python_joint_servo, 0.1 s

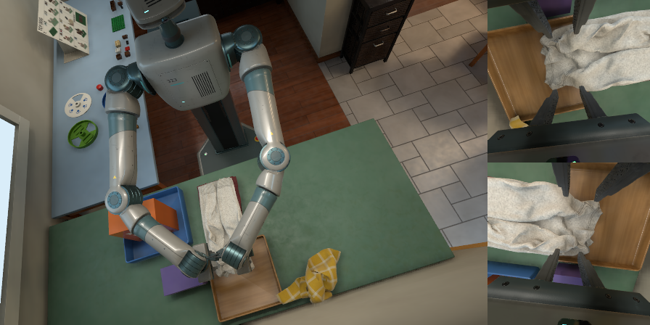R joints 73 17 -80 60 76 -89 -48, 731 -136 95, -7 0 -100, 100 -1 -7, 46. L joints 75 0 -81 44 75 -88 -47, 739 5 98, -7 0 -100, -100 1 7, 54. Torso joints 771. Base. Camera 847 158 1244, -40 -5 -91, 23 96 -16
right.servo_j([1.274, 0.305, -1.396, 1.052, 1.329, -1.545, -0.835])
right.gripper.move(0.046)
left.servo_j([1.304, 0.007, -1.415, 0.768, 1.317, -1.532, -0.828])
left.gripper.move(0.054)
torso.move(0.771)
base.move(0.000, 0.000, 0.000)

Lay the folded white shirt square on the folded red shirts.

right.servo_j([1.274, 0.300, -1.397, 1.041, 1.329, -1.544, -0.841])
left.servo_j([1.304, 0.002, -1.415, 0.754, 1.317, -1.530, -0.837])
base.move(0.004, 0.000, 0.000)
